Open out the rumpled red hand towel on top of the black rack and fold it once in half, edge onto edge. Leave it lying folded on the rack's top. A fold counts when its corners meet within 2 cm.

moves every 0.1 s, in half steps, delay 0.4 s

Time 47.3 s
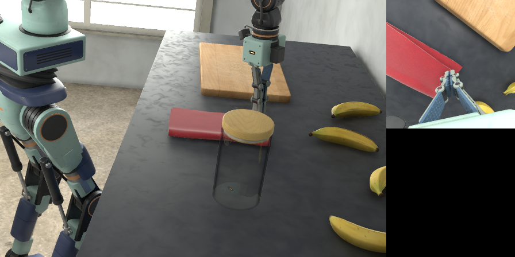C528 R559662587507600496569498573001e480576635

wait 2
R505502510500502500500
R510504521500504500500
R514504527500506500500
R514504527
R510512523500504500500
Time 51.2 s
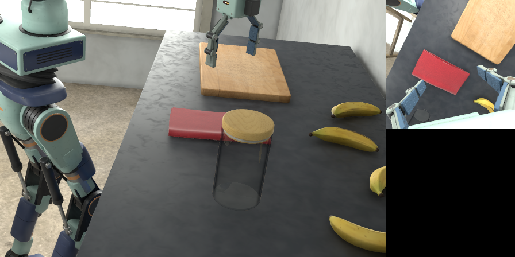C528 R538636595500600500572500570138e464553641

done
